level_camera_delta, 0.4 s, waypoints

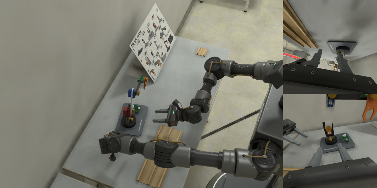R 26 1543 1073, -91 35 21, 22 -1 97, 50. L -124 1561 955, 40 69 61, -83 -2 56, 50. Base. Camera 1657, -3 78 62, 100 3 0

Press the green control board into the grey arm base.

R503497499 L501501501 B500500500
